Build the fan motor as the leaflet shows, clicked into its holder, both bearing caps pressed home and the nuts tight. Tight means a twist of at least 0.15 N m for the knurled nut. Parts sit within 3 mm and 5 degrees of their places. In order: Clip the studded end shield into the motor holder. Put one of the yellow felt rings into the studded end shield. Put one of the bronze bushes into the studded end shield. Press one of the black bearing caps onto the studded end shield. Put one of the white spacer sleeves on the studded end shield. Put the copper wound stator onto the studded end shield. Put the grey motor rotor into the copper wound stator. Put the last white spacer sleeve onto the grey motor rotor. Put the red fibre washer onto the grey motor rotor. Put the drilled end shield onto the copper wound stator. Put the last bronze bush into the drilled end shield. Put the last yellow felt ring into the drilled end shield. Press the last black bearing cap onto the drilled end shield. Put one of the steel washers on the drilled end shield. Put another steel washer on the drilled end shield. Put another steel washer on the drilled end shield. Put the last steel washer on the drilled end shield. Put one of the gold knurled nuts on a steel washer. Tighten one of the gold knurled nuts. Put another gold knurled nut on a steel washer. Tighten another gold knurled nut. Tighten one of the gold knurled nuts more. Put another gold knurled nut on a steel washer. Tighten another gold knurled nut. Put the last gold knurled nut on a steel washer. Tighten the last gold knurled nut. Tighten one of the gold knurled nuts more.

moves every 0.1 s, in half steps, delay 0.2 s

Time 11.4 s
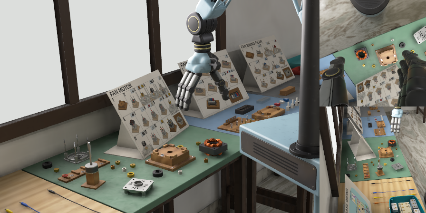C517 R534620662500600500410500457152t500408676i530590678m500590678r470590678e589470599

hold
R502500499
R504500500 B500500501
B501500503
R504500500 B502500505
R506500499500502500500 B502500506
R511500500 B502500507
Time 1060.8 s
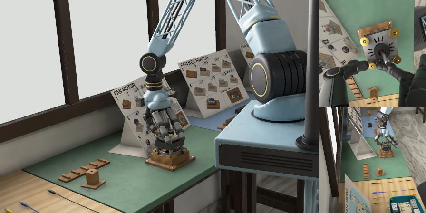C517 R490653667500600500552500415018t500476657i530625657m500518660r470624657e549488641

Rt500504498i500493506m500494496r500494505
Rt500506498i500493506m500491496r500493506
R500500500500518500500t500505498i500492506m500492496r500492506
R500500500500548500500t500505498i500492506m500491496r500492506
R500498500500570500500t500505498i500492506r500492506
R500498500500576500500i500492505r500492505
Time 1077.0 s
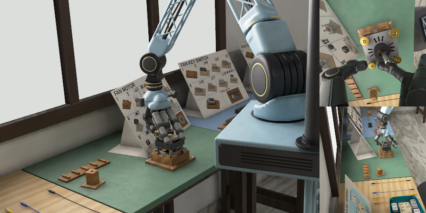C517 R490653667500600500553500415025t500474658i530625657m500523660r470622660e550488641

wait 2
Rt500504500m500497500r500503497
Rt500505500m500495500
Rt500505500m500495500
Rt500504500m500495500
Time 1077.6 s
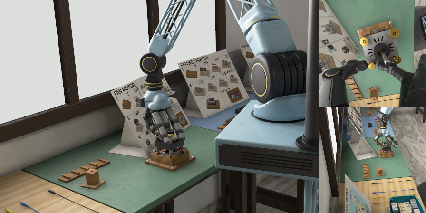C517 R490653667500600500552500415020t500477658i530625657m500520660r470621660e550488641

Rt500503500m500495500
Rt500498500m500495500
R502502499500516500500t500498499m500494500
R500502500500546500500t500500499m500499499
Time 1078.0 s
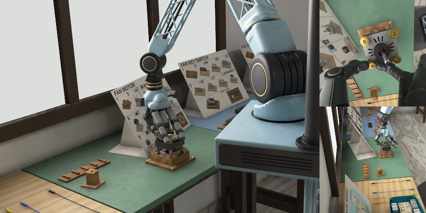C517 R490653667500600500552500415014t500479659i530625657m500516660r470621661e550488641

R498500501500566500500t500504498i500498501m500496497r500503497
R498498501500574500500t500507498i500495505m500493496r500499501
R500498500500574500500t500507497i500493506m500490495r500495504
R500500500500574500500i500492506r500493505
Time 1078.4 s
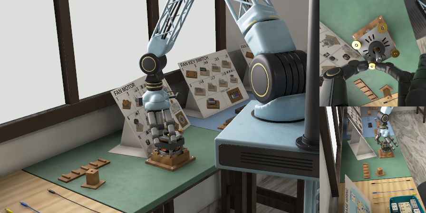C517 R490653667500600500511500401013t500479657i530622659m500515660r470619662e545486637

R500504500500556500500i500492506r500492506e469496479
R501502502500526500500i500492506m500492497r500492505
Rt500504499i500492505r500492505
R501500502500500500500t500503500i500492505m500494498r500494504
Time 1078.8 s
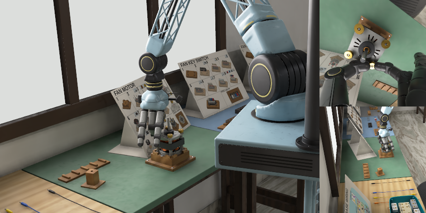C517 R490653667500600500472500404008t500482656i530613666m500513658r470611668e539485633

Rt500504499i500492505m500492497r500493504
Ri500492505r500495503
Ri500493504r500498501
Rt500501500i500502498m500496499r500506496
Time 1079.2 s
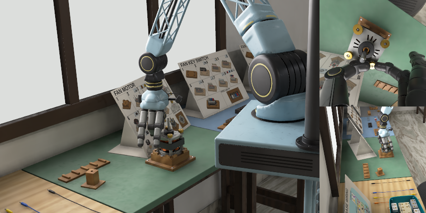C517 R490653667500600500471500404008t500482656i530602674m500514658r470602674e539485633

Rt500496502i500514491m500504501r500514491
Rt500493502i500521486m500508502r500516489
Rm500507502r500514489
Ri500512491m500504501r500511491
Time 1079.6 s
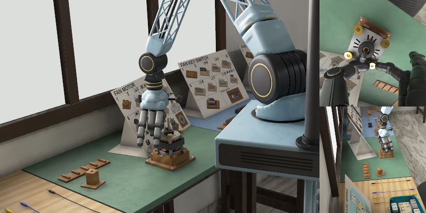C517 R490652667500600500471500404017t500478657i530613666m500519659r470614666e540484633

hold
hold
R500500500500494500500
R500500500500468500500i500502498
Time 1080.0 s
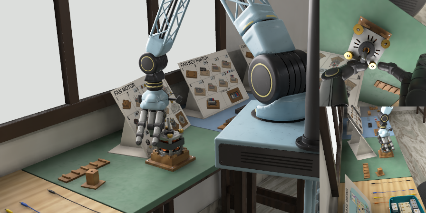C517 R490653667500600500472500404024t500475658i530623658m500522660r470625657e539485633

R502500499500442500500
R502500499500428500500
R500500500500426500500
R497500499500426500500
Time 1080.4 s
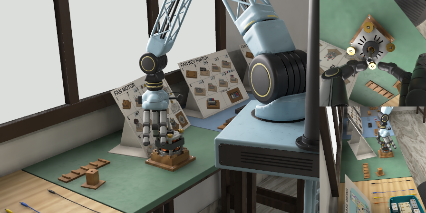C517 R490653667500600500508500400025t500475658i530623659m500523660r470625657e544486636

R500500500500432500500
R500500500500458500500
R500500500
hold
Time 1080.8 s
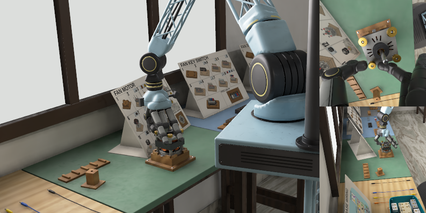C517 R490653667500600500552500415025t500475658i530623659m500523660r470625657e549488641

hold
hold
hold
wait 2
Rt500502500i500502498m500498500
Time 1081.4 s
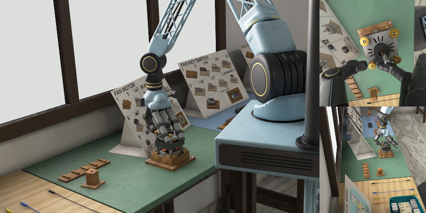C517 R490653667500600500552500415024t500475658i530623659m500523660r470625657e549488641

Rt500505500m500495500
Rt500505500m500495500
Rt500504500m500495500
Rt500503500m500495500
Rt500503500m500494500
R500502500500504500500t500504500
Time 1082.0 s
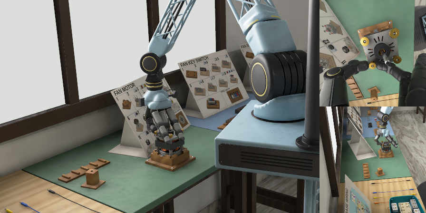C517 R490653667500600500552500415016t500479658i530622659m500518661r470625657e550488641

R500504500500530500500m500494499
R502504499500560500500t500505500m500493499
R502504499500572500500
R502504499500574500500t500505499m500493498
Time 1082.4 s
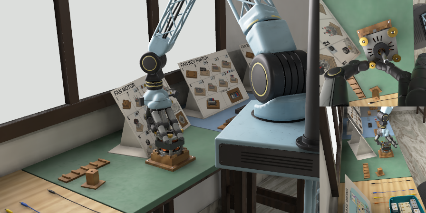C517 R490652667499600500539501408013t500480658i530622659m500516661r470625657e547486639

R502506499499574498500m500492498
R500508500499570498500t500501499m500496498
R500508500500544500500t500502499i500502498m500494497r500499501
Rt500504498i500498501m500490495r500495504
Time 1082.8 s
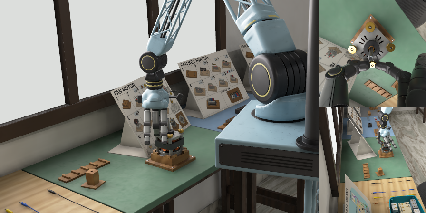C517 R490652667500600500484500401011t500481658i530622659m500515661r470625657e541485633

Rt500506497i500494505m500487494r500492507
Ri500492506r500493506
Ri500494504r500492506
Ri500496503m500490496r500491506
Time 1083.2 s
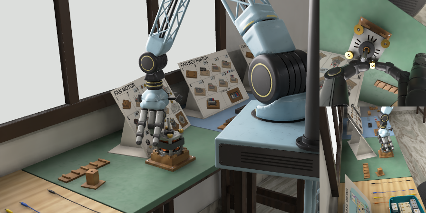C517 R490653667500600501472501404010t500481656i530615665m500514659r470619662e540484633

Rt500503499i500503498m500494498r500497502
Rt500500501i500508494m500501500r500506496
Rt500498501i500509494m500502501r500509494
Rt500496501i500508494m500504501r500508494
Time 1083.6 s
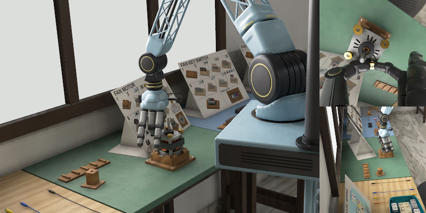C517 R490653667500600500472500404009t500482656i530610669m500514659r470612667e540485633

R500504500500500500500t500495501i500507494m500504500r500505496
Rt500494501i500507494m500504500r500504496
Rt500496501i500505495m500504500r500503497
Rt500499501i500505496r500504497
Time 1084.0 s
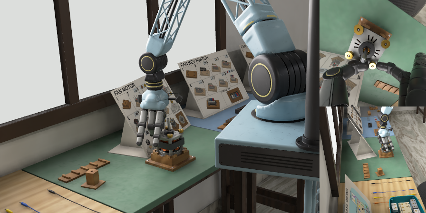C517 R490653667500600500472500404020t500477657i530618663m500520660r470621660e540485633

R499498498500490500500i500505496
R500500500500464500500i500505496
R500500500500438500500i500504496
R501500502500428500500
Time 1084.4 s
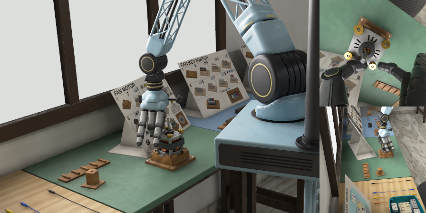C517 R490653667500600500478500402025t500475658i530621660m500523660r470624658e541485634

R500500500500426500500
R500500500500426500500
R500500500500436500500
R500500500500464500500
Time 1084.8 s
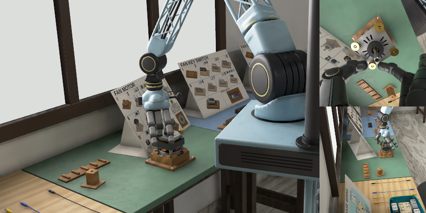C517 R490653667500600500531500405025t500475658i530624657m500523660r470625657e548487640

hold
hold
hold
hold
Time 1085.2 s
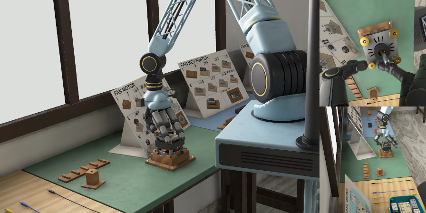C517 R490653667500600500553500415025t500475658i530624657m500523660r470625657e550488641

hold
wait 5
R500502500500504500500t500503500m500498501
R500502500500506500500t500505500m500495501
Rm500495500
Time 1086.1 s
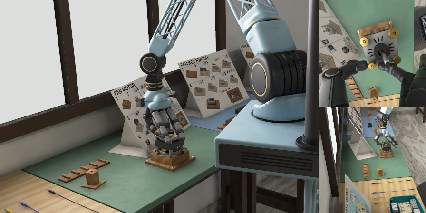C517 R490653667500600500552500414025t500475658i530624657m500523660r470625657e550488641

Rt500504500m500494500
Rm500494500
Rt500504500
Rt500504499m500494499
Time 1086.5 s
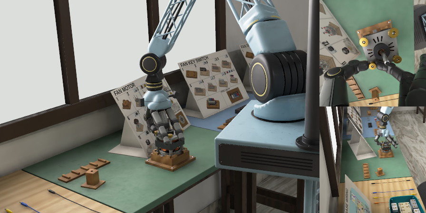C517 R490653667500600500550500413016t500479659i530624657m500518661r470625657e549488641

R500504500500508500500t500505499m500493499e491500495
R500506500500546500500t500505499e475494483
R500506500500580500500m500493499e463490473
R500504500500562500500t500505499e471492480
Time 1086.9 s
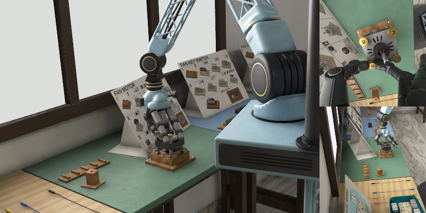C517 R490653667500600500544500410013t500480659i530624657m500516661r470625657e547487639

R500504500500524500500m500498498
Rt500501499m500497498
Rt500504497i500498502m500490495r500497502
Rt500508495i500493506m500484492r500493506
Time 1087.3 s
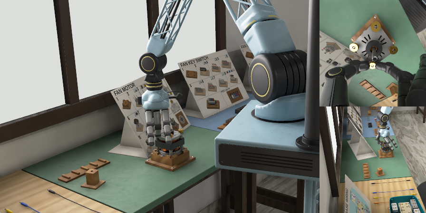C517 R490653667500600500509500400013t500481659i530624657m500517661r470625657e544486637

Rt500511494i500493506m500480490r500493506
Ri500494505m500483492r500494505
R500504500t500504499i500499500m500491496r500499501
Rt500497501i500505496m500502500r500505496
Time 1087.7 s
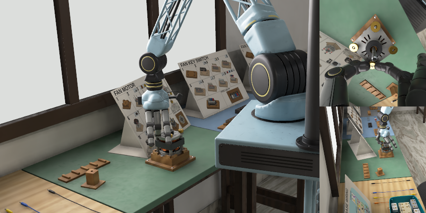C517 R490653667500600500510500400007t500483655i530618662m500513658r470618662e544486637

R500502500t500492502i500508494m500509502r500508494
Rt500493502m500509502
R500502500
R500500500500494500500t500498501r500501499
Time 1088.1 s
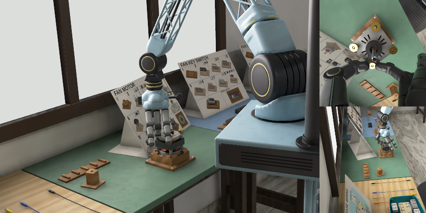C517 R490653667500600500510500400018t500477657i530624658m500519659r470624658e544486637

R500498500500474500500i500502498r500502498
R500500500500456500500i500502498
R501500502500448500500
R500500500500450500500
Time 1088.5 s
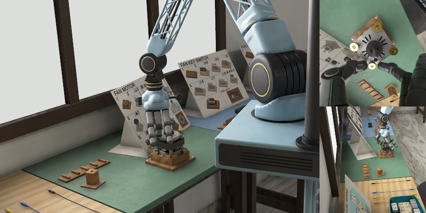C517 R490653667500600500523500403025t500474658i530623658m500523660r470623659e546487638

R500498500500470500500
hold
hold
R500500500501500502500
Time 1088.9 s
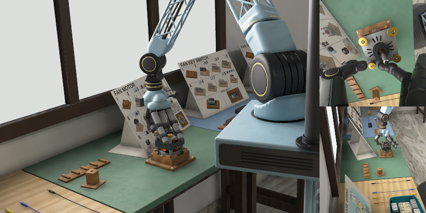C517 R490653667500600500549500413026t500474658i530623659m500523660r470623659e549488641

hold
R500500500500500500500
hold
hold
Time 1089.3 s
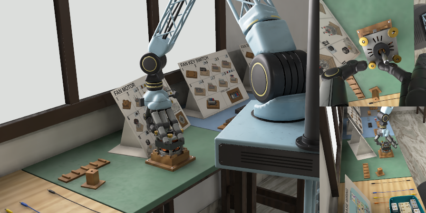C517 R490653667499600500549501413026t500474658i530623659m500523660r470623659e549488641

Rt500501500i500502498r500502498
Rt500504500m500496500
R500502500t500505500m500495500
Rm500495500
Rt500504500m500495500
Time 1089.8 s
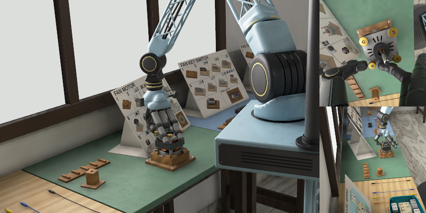C517 R490653667500600500549500413022t500476658i530622660m500521660r470622659e549488641

Rm500495500
Rt500503500m500495500
Rt500504500m500494500
hold
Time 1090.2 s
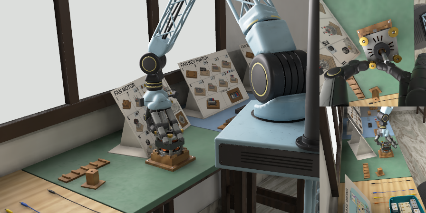C517 R490653667500600500549500413015t500479658i530622660m500518660r470622660e549488641

Rt500505499m500494499
Rt500505499m500493499
R502506499
R502508499
R502510499500528500500m500497498
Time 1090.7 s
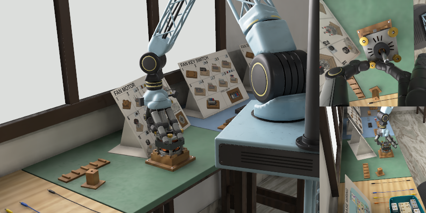C517 R490652667500600500549500413011t500481658i530622660m500516662r470622660e549487641

R502508499500570500500t500502498i500502498m500493496r500502498
R501506497500574500500t500506497i500499501m500486493r500499501
R501504497500540500500t500510495i500495504m500481490r500495504
Rt500510495i500492506r500492506
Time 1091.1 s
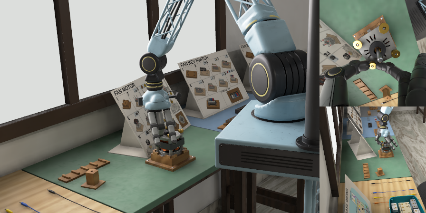C517 R490653667500600500515501401011t500480657i530621661m500515660r470621660e545486637

R501508502i500492506r500492506
Ri500492506r500492506
Ri500492505r500492505
Rt500505499i500497502m500489496r500497502
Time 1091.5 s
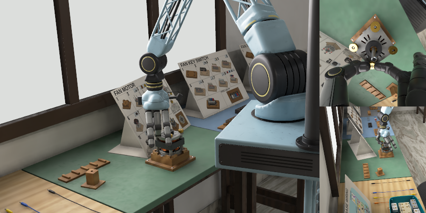C517 R490653667500600500510500401007t500483655i530612667m500513658r470612667e544486637

R500504500500500500500t500501501i500507495m500498500r500507495
R500502500t500497501i500512491m500503501r500512491
Rt500496501i500511492m500504501r500511492
R500502500t500494501i500507494m500505501r500507494
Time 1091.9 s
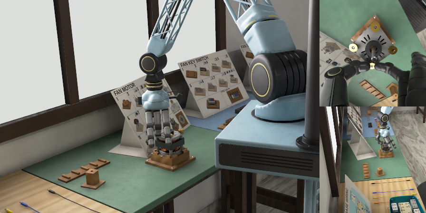C517 R490653667500600500510500400012t500481656i530614666m500516659r470615665e544486637

Rt500495502i500505496m500505501r500505496
R500502500500496500500i500504497r500504497
R500500500500478500500t500499501i500503497r500503497
R500498500500456500500
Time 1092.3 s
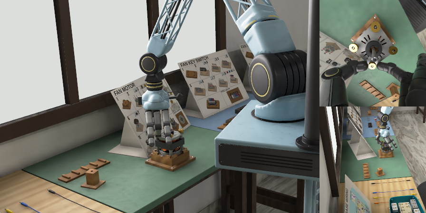C517 R490653667500600500511500401024t500475657i530623658m500522660r470623658e544486637

R500498500500446500500i500503497r500503497
R500500500500448500500i500503497r500503497
R500500500500468500500
hold
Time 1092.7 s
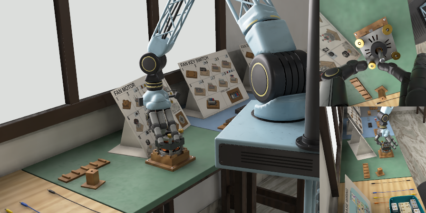C517 R490653667500600500545500411025t500475658i530621660m500523660r470621660e549488640

Ri500503497r500503497
hold
Ri500503497r500503497
Ri500503497r500503497
Ri500503497r500503497
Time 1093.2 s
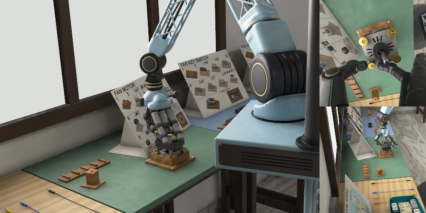C517 R490653667500600500549500413024t500475658i530618663m500523660r470618663e549488641

Ri500503497r500503497
Ri500503497r500503497
hold
Rt500502500i500509493m500498500r500508493
Rt500505500m500495500r500509492
R500502500
Rt500504500m500495500
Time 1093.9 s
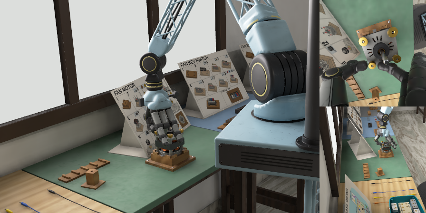C517 R490653667500600500549500413023t500476658i530619662m500522660r470618663e549488641

Rt500503500m500495500
Rt500503500m500495500
Rt500504500m500494500
Rt500505500
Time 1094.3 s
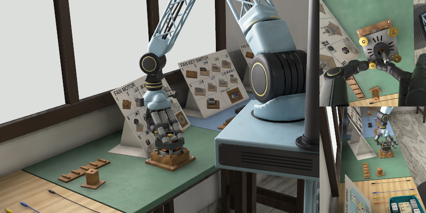C517 R490653667500600500549500413015t500479658i530623658m500517660r470620661e549488641

Rm500494499
Rt500505499m500493499
Rt500505499m500493499
Rm500498499
